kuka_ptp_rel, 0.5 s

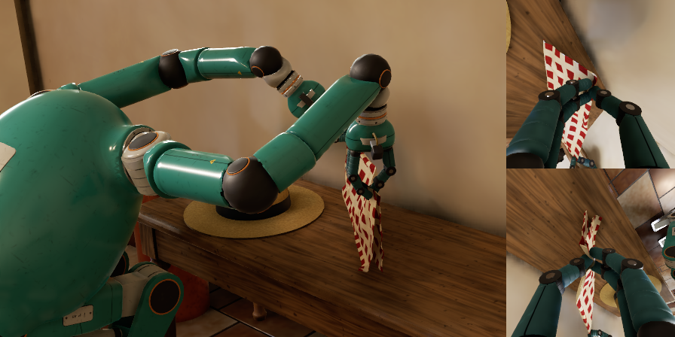R joints -26 83 98 96 -74 110 39, 397 -569 651, 11 13 -98, -79 61 -1, 0, tips 0 -6 147, 12 6 147, -12 5 148. L joints 152 12 -74 68 -108 63 57, 592 -328 665, 43 -55 -72, 62 -40 67, 0, tips 0 5 147, 12 -7 147, -12 -6 148. Torso joints 19. Camera -742 -1545 1243, 62 71 -34, 73 -68 -8

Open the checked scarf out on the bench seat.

R: PTP_REL {A1 -10.70, A2 -8.69, A3 7.18, A4 13.16, A5 7.43, A6 -5.46, A7 4.28}
R: SET_thumb({thumb_x 0.0, thumb_y -2.9, thumb_z 2.0})
R: SET_index({index_x 0.0, index_y 1.9, index_z 0.8})
R: SET_middle({middle_x 0.0, middle_y 1.8, middle_z 1.8})
L: PTP_REL {A1 2.44, A2 2.59, A3 2.19, A4 5.54, A5 10.27, A6 12.60, A7 0.34}
L: SET_thumb({thumb_x 0.0, thumb_y -0.9, thumb_z -1.1})
L: SET_index({index_x 0.0, index_y 1.2, index_z -1.2})
SET_torso({t1 -1.4})
